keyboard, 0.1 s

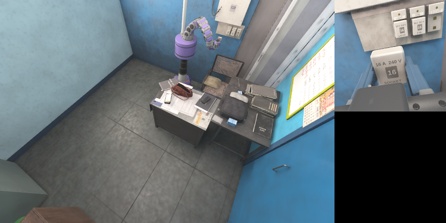R 756 1146 2040, 52 0 85, 85 0 -52, 51. Base. Camera 1566, -1 83 55, 100 2 0

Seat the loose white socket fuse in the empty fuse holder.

> x9 B 4 -2 0.1
